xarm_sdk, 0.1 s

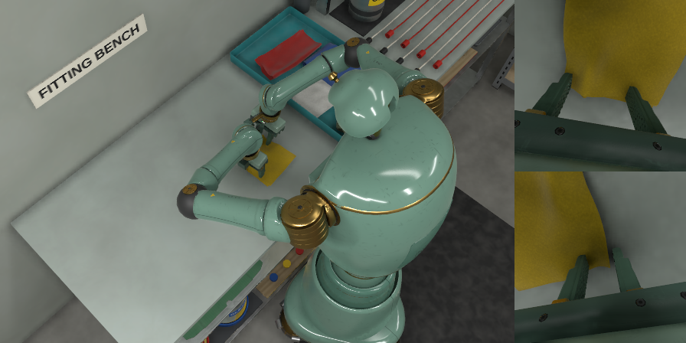R 515 -53 776, 4 14 -99, 100 6 5, 33. L 464 60 777, 3 -12 -99, -99 -11 -2, 72. Base. Camera -161 704 2330, 34 -36 -87, -72 -69 1
right.set_servo_cartesian([514.8, -53.3, 776.1, 177.2, -7.8, 94.0])
right.set_gripper_position(258)
left.set_servo_cartesian([464.1, 59.9, 776.9, -179.0, -6.8, -83.5])
left.set_gripper_position(556)
base.move(0.0, 0.0, 0.0)

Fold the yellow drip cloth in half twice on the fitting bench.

right.set_servo_cartesian([513.7, -54.7, 774.7, 176.9, -7.8, 93.8])
right.set_gripper_position(235)
left.set_servo_cartesian([464.7, 60.3, 774.2, -179.1, -6.7, -83.5])
left.set_gripper_position(558)
base.move(0.0, 0.2, 0.0)
